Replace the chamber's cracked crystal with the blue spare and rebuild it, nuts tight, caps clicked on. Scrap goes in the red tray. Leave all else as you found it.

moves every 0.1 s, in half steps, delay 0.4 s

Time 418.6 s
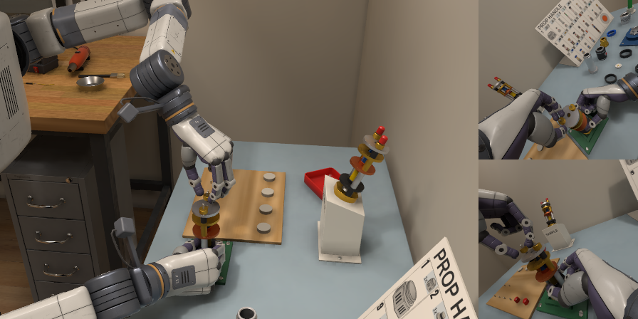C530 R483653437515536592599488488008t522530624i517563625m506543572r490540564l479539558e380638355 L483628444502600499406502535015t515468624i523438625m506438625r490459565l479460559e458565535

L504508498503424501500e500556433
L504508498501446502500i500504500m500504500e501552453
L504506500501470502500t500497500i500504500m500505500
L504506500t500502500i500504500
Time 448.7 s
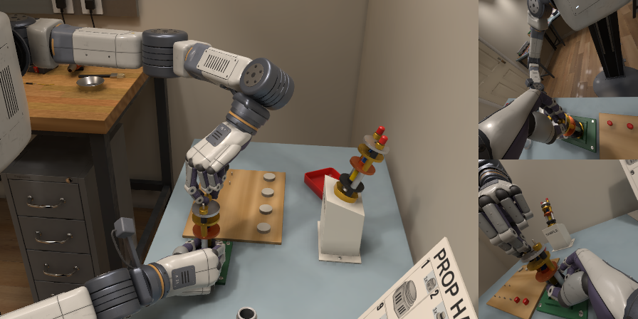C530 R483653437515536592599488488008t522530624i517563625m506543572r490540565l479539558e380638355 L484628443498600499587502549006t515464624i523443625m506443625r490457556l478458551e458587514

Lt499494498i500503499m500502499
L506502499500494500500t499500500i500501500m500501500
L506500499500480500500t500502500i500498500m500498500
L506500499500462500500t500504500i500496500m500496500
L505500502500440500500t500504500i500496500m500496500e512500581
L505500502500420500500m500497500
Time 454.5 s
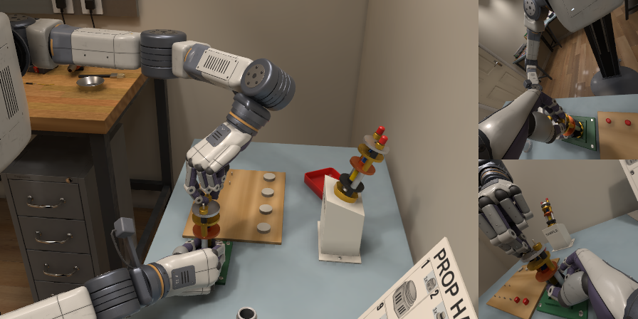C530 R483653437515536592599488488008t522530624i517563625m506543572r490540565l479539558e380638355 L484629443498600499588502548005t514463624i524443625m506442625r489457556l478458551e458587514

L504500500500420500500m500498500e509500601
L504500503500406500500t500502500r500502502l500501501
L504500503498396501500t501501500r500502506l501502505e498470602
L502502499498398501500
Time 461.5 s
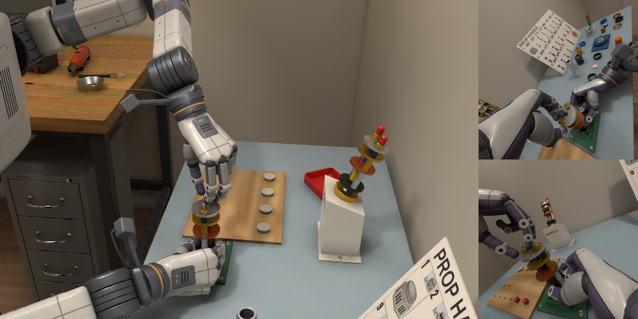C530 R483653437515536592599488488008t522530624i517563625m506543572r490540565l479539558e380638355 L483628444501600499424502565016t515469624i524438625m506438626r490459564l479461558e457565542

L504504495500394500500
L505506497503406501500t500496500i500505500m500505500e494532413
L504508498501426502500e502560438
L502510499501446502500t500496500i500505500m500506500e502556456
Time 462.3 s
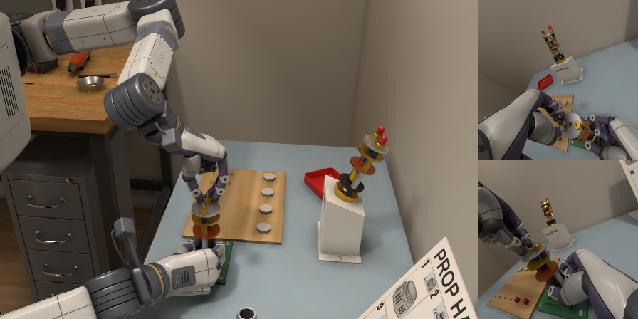C530 R483653437515536592599488488008t522530624i517563625m506543572r490540565l479539558e380638355 L483628443503600500416502446009t515466624i524442626m506442626r490459566l479461560e456571512

L503504501500550500500t502487495i498504497m500507497r500500497l501500497
L503502501500566500500t501491497i499504498m500505498
L505502502500584500500r500500497l501499497e510490578
L505502502501594502500t499493498r500500497
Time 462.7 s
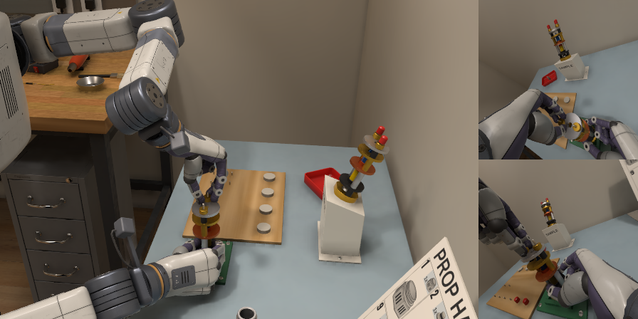C530 R483653437515536592599488488008t522530624i517563625m506543572r490540565l479539558e380638355 L483629443502600501414502449007t515465624i524443626m506443625r490459566l478461559e457572512

L505502502500602500500l500500498
L505502502498604501500t499491497i499505498r500500497l500500498e502512597
L505502502498606501500t499489497i499506498m500505498l500500498
L505502502499604503500r500500497l500499498
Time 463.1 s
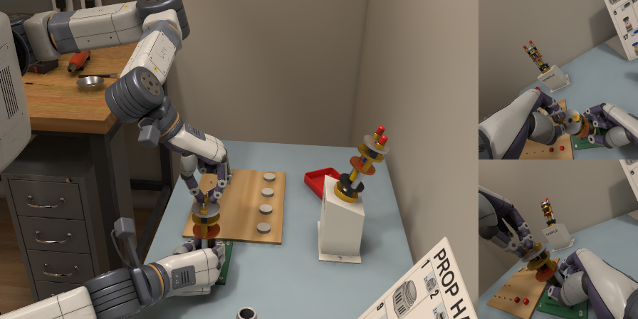C530 R483653437515536592599488488008t522530624i517563625m506543572r490540565l479539558e380638355 L483629443502600500400502501006t516464624i524443625m506444625r490459562l479460555e459570526

L505502502499598503500l500499498
L506502499498590501500i498507498r499499498
L506504499498588501500
L506502499498586501500
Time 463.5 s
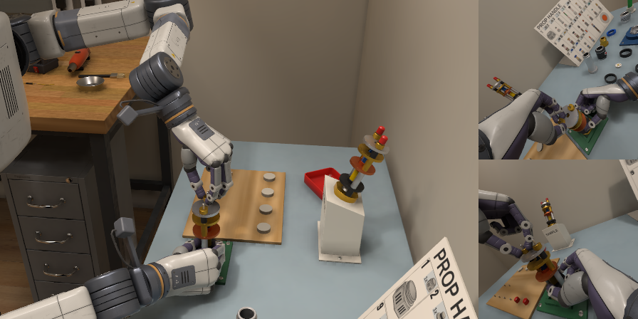C530 R483653437515536592599488488008t522530624i517563625m506543572r490540565l479539558e380638355 L483629443501600499425502566005t516464624i524443625m506444625r491460559l479460553e459574543

L507504501501590502500r500499499l500499499e505538479
L506504499500594500500
L506502499500598500500
L506504499500602500500r500499499
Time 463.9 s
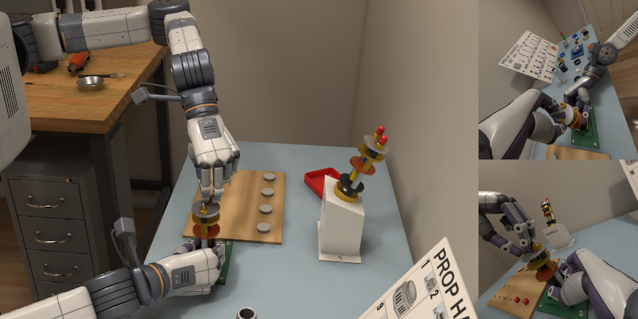C530 R483653437515536592599488488008t522530624i517563625m506543572r490540565l479539558e380638355 L483629444500600498477502597005t516464624i524443625m506443625r490459557l478459552e459582547

L506504499500602500500e503510400
L506502499500592500500
L506502499500578500500
L504502500503560501500
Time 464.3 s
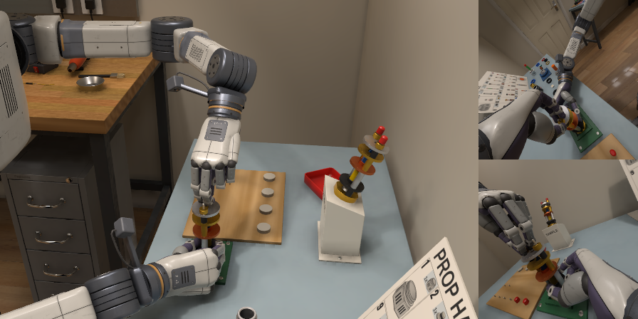C530 R483653437515536592599488488008t522530624i517563625m506543572r490540565l479539558e380638355 L484629443499600498541502591005t515464624i524443625m506443625r490458556l478458551e460589536

L504502500502540499500e494482445
L504502500502522499500
L504502500500508500500
hold
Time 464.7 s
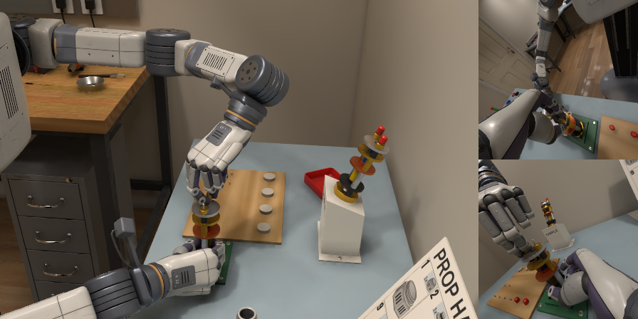C530 R483653437515536592599488488008t522530624i517563625m506543572r490540565l479539558e380638355 L484629443498600498580503559005t515464624i524443625m506443625r490457556l478458551e460589521

hold
L504502500500498500500t500492497i499504498m500504498
L504502500500494500500t500498499i500501499m500501499e500492509
L504500500500480500500t500501500i500499500m500499500e507494528
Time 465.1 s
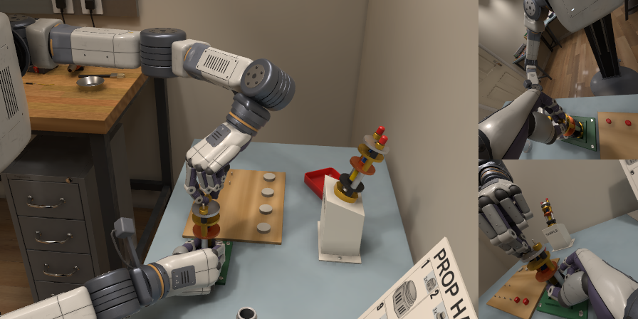C530 R483653437515536592599488488008t522530624i517563625m506543572r490540565l479539558e380638355 L484629443498600499588502548005t515464624i524443625m506443625r490457556l478458551e458587514

L504498500500462500500t500503500i500497500m500497500
L504498500500440500500t500504500i500496500m500496500e510500580
L504498500500420500500
L504500500500402500500t500501500e503484608
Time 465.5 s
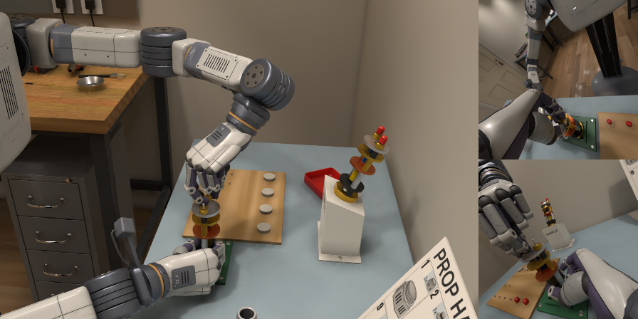C530 R483653437515536592599488488008t522530624i517563625m506543572r490540565l479539558e380638355 L484628443498600499585502552007t515465624i524442625m507442625r490457556l478458551e459586516

L503504501498394501500i500499500m500499500r500501502l500501501
L502502499498398501500r500500503l500502504e490452586
L502502499498406501500t500501500m500499500r500501504l500501503
L501502497498412501500t500501500
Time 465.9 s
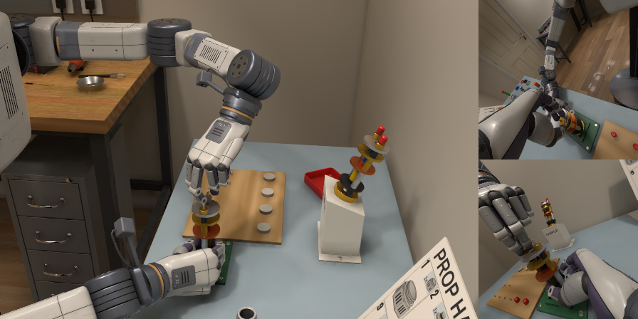C530 R483653437515536592599488488008t522530624i517563625m506543572r490540565l479539558e380638355 L484628443500600499548501588015t515468624i524438625m507439625r490457556l478458551e460585534

L501504497498418501500r500503504l501502503
L501502497498420501500r500502504l501502503e483416493
L504502498498418501500l501502503e489442479
L504502498499416503500r500500502e502492477
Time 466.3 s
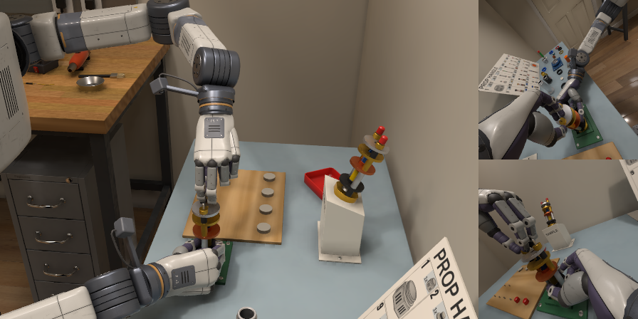C530 R483653437515536592599488488008t522530624i517563625m506543572r490540565l479539558e380638355 L484628444501600499484501599016t515469624i524438625m507438625r490459560l478460554e458574546

L504504495499412503500r500500502l500500502e510520466
L505502497500402500500
L504502495502394499500
L504500495502386499500r500499501l500499501
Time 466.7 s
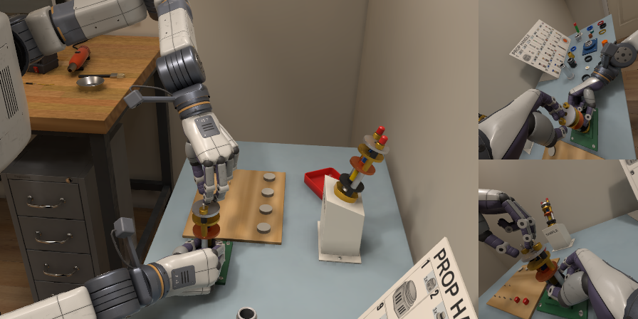C530 R483653437515536592599488488008t522531624i517563625m506543572r490540565l479539558e380638355 L483628444501600498435502576016t515469624i524438625m507438625r490461564l479462557e456564544

L504502495500388500500
L504504495500396500500e489502400
L503506496501406502500t500496500i500505500m500505500e494530413
L504508498501426502500e500556435
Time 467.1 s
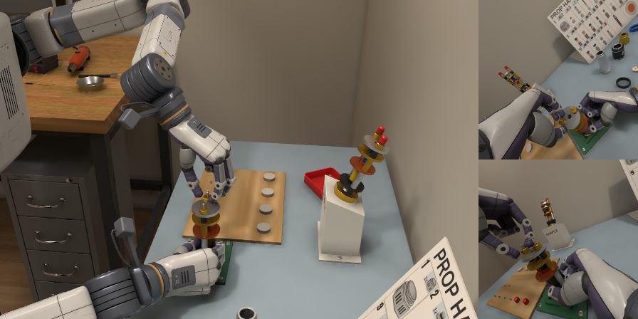C530 R483653437515536592599488488008t522530624i517563625m506543572r490540565l479539558e380638355 L483628443502600499401502515016t515469624i524438625m507438625r490460565l478462559e457563530

L502510499501444502500m500505500e501556454
L504508500501468502500t500496500i500505500m500501500e499530471
L504506498501490502500t500501500i500503500e499510489
L504504500501514502500t501496499i499502499m499504498
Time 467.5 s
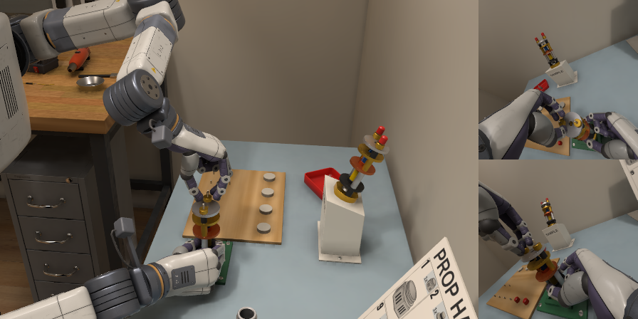C530 R483653437515536592599488488008t522530624i517563625m506543572r490540565l479539558e380638355 L483628443503600500411502454010t515466624i524441625m507441626r490460566l478461559e456569513

L504504500501530502500t501491497i498503498m499506497r500500497l501500498
L504504500500548500500i498504498
L503504501500566500500t500491497i499505498r500500497l501499497
L504502503500584500500m500504499r500500497e510488578
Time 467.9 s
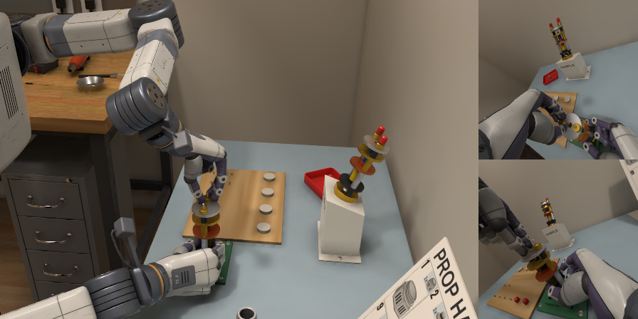C530 R483653437515536592599488488008t522530624i517563625m506543572r490540565l479539558e380638355 L483628443502600500417502444008t515466624i524444626m506441626r490460566l478461559e456572511

L505502502500596500500t500491497r500500497l501500498
L505502502500602500500t500490497i499506498m500505498r500500497l500500498
L505504502500604500500t500488496r500500497l500500498e502512596
L505504502501606502500i498507498m500506498l500500498
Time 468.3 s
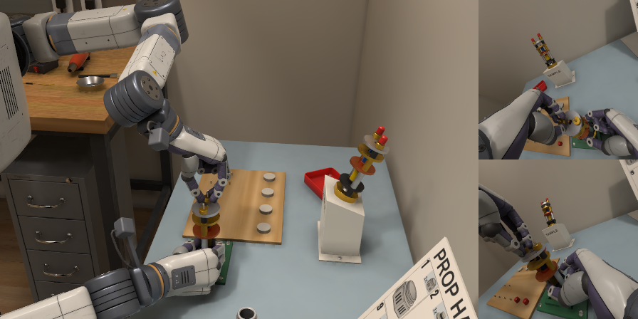C530 R483653437515536592599488488008t522530624i517563625m506543572r490540565l479539558e380638355 L483629443502600500401502484006t515464624i524443625m506443625r490460562l479460556e458571522

L505502502499604503500t500488496r500499497l500499498
L507502501499598503500l500499498
L507504501498590501500m500506497l500499498
L507504501498588501500
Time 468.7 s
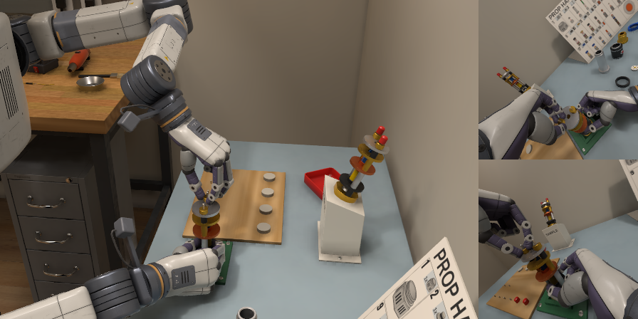C530 R483653437515536592599488488008t522530624i517563625m506543572r490540565l479539558e380638355 L483629443502600499414502552005t516464624i524443625m506443625r490460559l479460554e459572540

L507504501498586501500t499488496r499499499l500499499
L507504501499588503500e505538479
L506504499501592502500
L508502498501598502500
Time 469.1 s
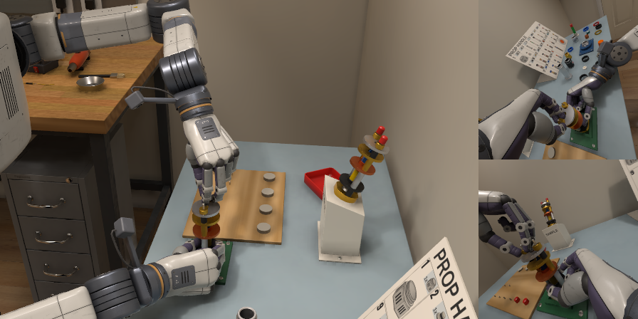C530 R483653437515536592599488488008t522530624i517563625m506543572r490540565l479539558e380638355 L483629443501600499463502593005t516464624i523443626m506443625r490459557l479459552e459579548

L506504499499604503500e507528413
L506504499499602503500
L505502497501592502500t498489496i499508497r500499499
L505502497501576502500
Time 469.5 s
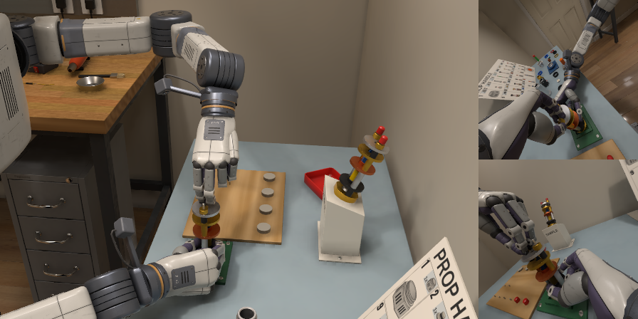C530 R483653437515536592599488488008t522530624i517563625m506543572r490540565l479539558e380638355 L484629443500600499524501597005t516463624i523443626m506443625r490458556l478458551e460587540

L504502498501560502500
L504502500500542500500e492482445
L504502500500522500500
hold
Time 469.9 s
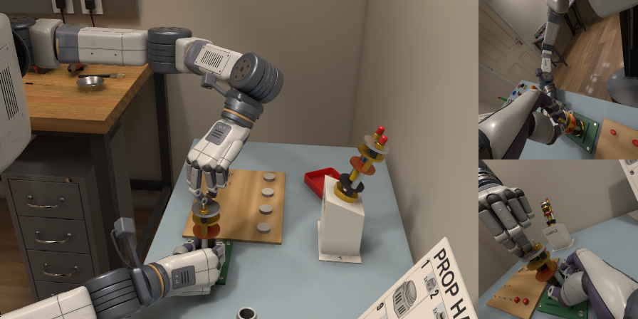C530 R483653437515536592599488488008t522530624i517563625m506543572r490540565l479539558e380638355 L484629443499600499573502568005t515463624i524443626m506443625r490458556l478458551e460589526

hold
Li498506498
Lt499495499i499503499m500503499
L504502500502494499500t500501500i500499500m500499500e501490506
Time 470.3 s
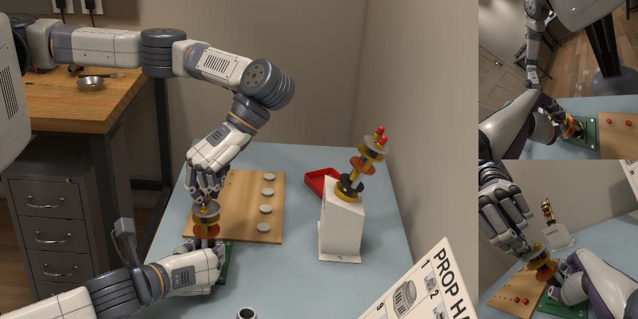C530 R483653437515536592599488488008t522530624i517563625m506543572r490540565l479539558e380638355 L484629443498600499588502548005t515464624i524444625m506443625r490457556l478458551e458587514

L506500499500478500500t500502500i500498500m500498500e506492530
L504500500500460500500t500503500i500496500m500496500
L504500500500436500500t500503500
L503500501500416500500t500501500e508494604
L503500501498400501500
L503500501498392501500e494464604
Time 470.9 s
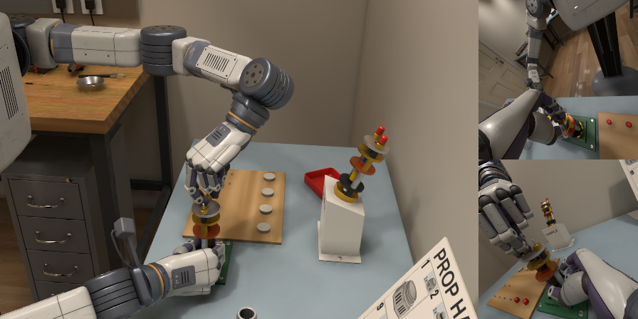C530 R483653437515536592599488488008t522530624i517563625m506543572r490540565l479539558e380638355 L484628443499600499583502556009t515465624i524441626m506441626r490457556l478458551e459586519

L502502499498398501500i500499500m500499500r500500501l500500501
L501502497498410501500r500502502
L501502497498416501500t500501500e486426530
L503502496498418501500m500499500r500501504l501502505
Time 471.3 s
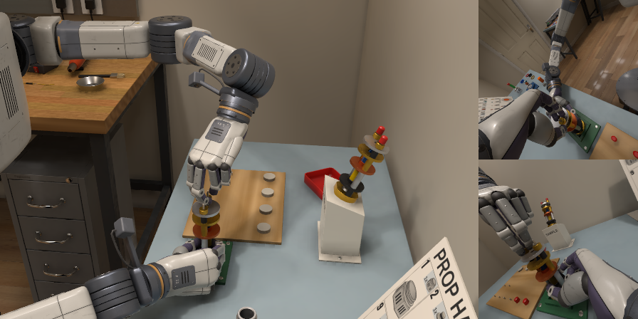C530 R483653437515536592599488488008t522530624i517563625m506543572r490540565l479539558e380638355 L484628444499600499537501593013t515467624i524439626m506439625r490457556l478458551e460583540

L504504498498422501500r500501503l500501504
L503508496498428501500t500497501i500506500m500505500r500501508l501502507e491452482
L504506498500438500500
L504506498500456500500t500496501i500506500m500505500r500500505
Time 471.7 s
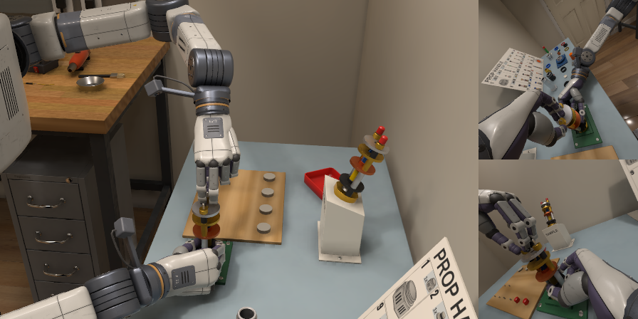C530 R483653437515536592599488488008t522530624i517563625m506543572r490540565l479539558e380638355 L483628444501600498476502597014t515467624i524438626m506438625r490459557l478458552e457569546

L506504499501478502500t500494500i500507500m500501500
L504504500501500502500t500495498i499503499m500502499
L504504500500520500500t501490496i498505497m500505497r500499498l500500498
L504506500500540500500t502484494i497507496m500508496r500500497
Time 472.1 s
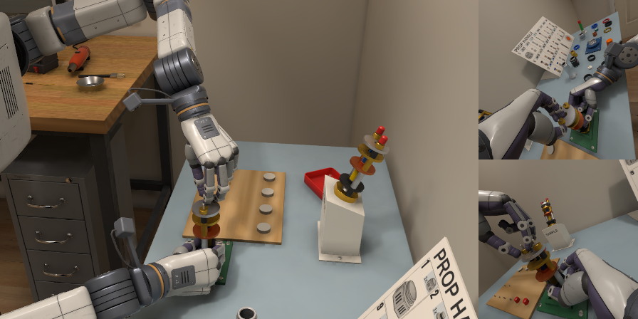C530 R483653437515536592599488488008t522530624i517563625m506543572r490540565l479539558e380638355 L483628443502600498436503576009t515466625i524442626m506442626r490460565l479461559e456561543

L506504499501556502500t502484494i498508496l501500497
L506502499501568502500t501490497i499506498m500505499r500500497l501499497
L505502497498574501500i499507498r500500497e515590512
L506502499498578501500t499490497m499503499l500500498
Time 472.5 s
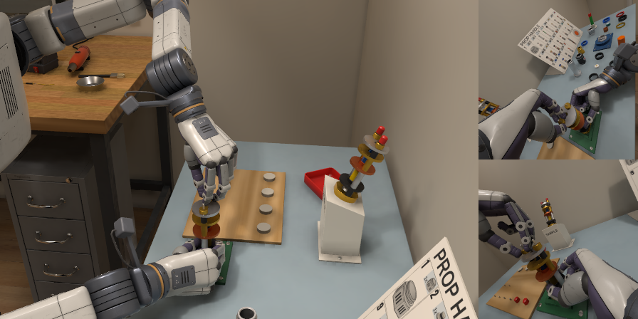C530 R483653437515536592599488488008t522530624i517563625m506543572r490540565l479539558e380638355 L483629443502600498438503579006t515464624i524443626m506443625r490460565l479461559e456563544

L506504499500584500500t498488496r500500497l500500498
L505504497502594499500t498489496l500500498
L505504497500602500500t497489496i498508497r500499497l500499498
L506504499500604500500t497488495i498509496m500503498l500499498
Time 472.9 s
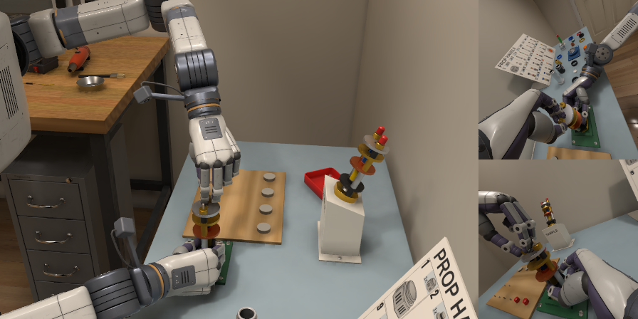C530 R483653437515536592599488488008t522530624i517563625m506543572r490540565l479539558e380638355 L483629443500600498480502598005t517464624i524443626m506444625r490460561l479460555e459578547

L505504497500598500500t497486495i498510496m500504498r500499498l500499498
L505502497500586500500
L505502497502566499500t497486495r500499499l500499499e491486412
L504502498502550499500t499485495i497508497m501505497
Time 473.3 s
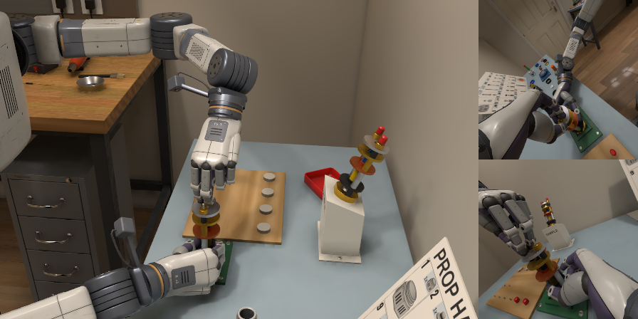C530 R483653437515536592599488488008t522530624i517563625m506543572r490540565l479539558e380638355 L484629443499600498542502591005t517463624i524443626m505445625r490459558l479459553e460588533

L504502498502532499500r499499499e492482457
hold
hold
hold
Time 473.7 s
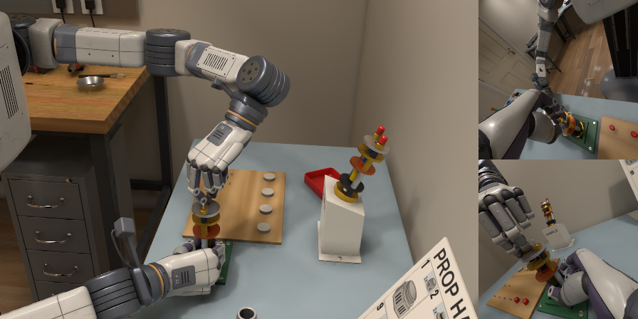C530 R483653437515536592599488488008t522530624i517563625m506543572r490540565l479539558e380638355 L484629443497600498580503559003t518463624i525444625m505445624r490459557l478459552e459588519

L504500498504498498500t497486495m500505498r500499500
L504500498504494498500t497492497i499504498m500501499r500500502l501501502
L502498499502478499500t496501499i499498499m500496500r500501503l501501503
L504498500502460499500t496506500i500495500m501493501r500501506l501502507
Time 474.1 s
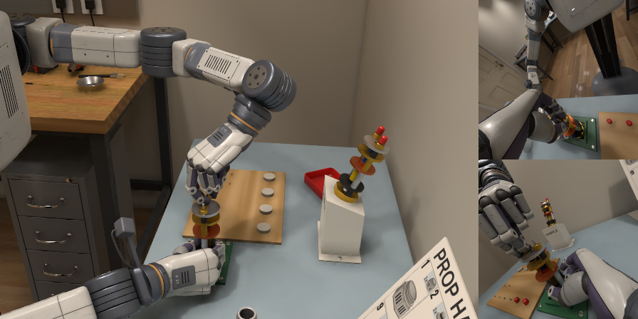C530 R483653437515536592599488488008t522530624i517563625m506543572r490540565l479539558e380638355 L484629443497600498588503548003t519462624i524443625m506445624r490458556l478458551e458586514

L505496502502436499500t496506500m501493501r500501505e512500586
L504498500500414500500t497505500i500496500m501494501
L504500503500398500500t499502500i500499500m500498500r500500502l500501503e502482618
L503502501499392498500r500500502l500500501
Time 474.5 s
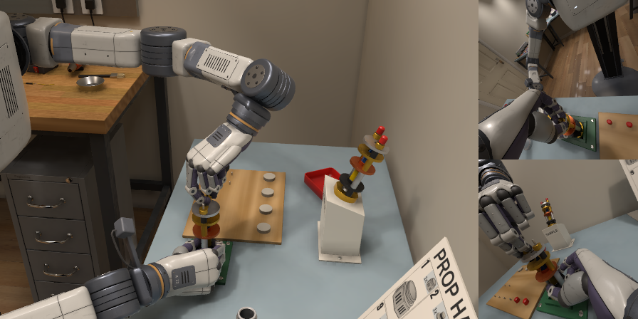C530 R483653437515536592599488488008t522530624i517563625m506543572r490540565l479539558e380638355 L484628443498600499583502556007t518464624i524441625m506443624r490459559l479459553e459586519

L504502500499396498500t500499500m499500500r500500502l500501501e490436581
L503504496498408501500
L502502499498416501500r500501501e484414526
L502504499498420501500
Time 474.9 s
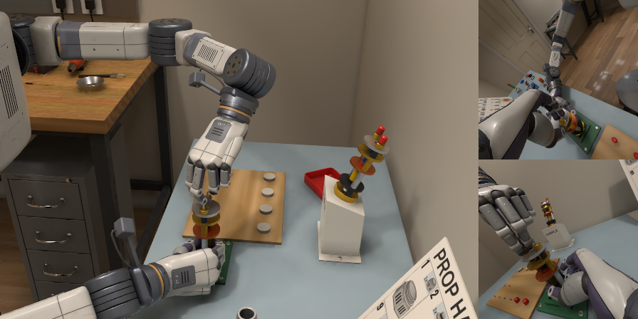C530 R483653437515536592599488488008t522530624i517563625m506543572r490540565l479539558e380638355 L484627444499600499537501593017t515470624i524437625m507438625r490459564l479461559e460583539

L504504498498422501500
L503506496498428501500t500496500i500505500m500504500
L503506496498438501500e486446469
L504506498500456500500i500505500m500504500
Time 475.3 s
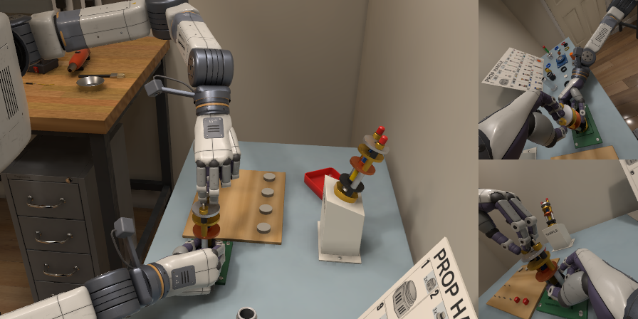C530 R483653437515536592599488488008t522530624i517563625m506543572r490540565l479539558e380638355 L483628443501600499476501597016t515469624i524438625m506437625r490460565l478461560e457567546

Lt500496500i500505500m500505500
L506504499501500502500t500501500i499500500
L506504499501520502500t501498499i499502499m500501499
L504504500501540502500t501492497i498504498m500502498r500499499l501499499
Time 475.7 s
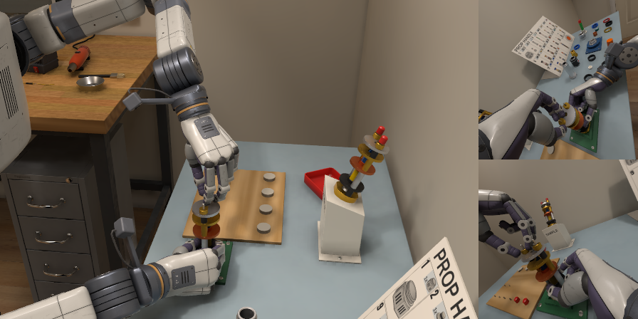C530 R483653437515536592599488488008t522530624i517563625m506543572r490540565l479539558e380638355 L483628443501600498435502576010t515466624i524441625m506441625r490460566l478461560e454556541

L504504500500556500500t501486495i499507497m500504497r500500497l501499497
L506504499498568501500t501490497i499506498m500503498
L506504499498578501500r500500497
L506504499500582500500t500490497i499506498m500503499r500500497l501500498
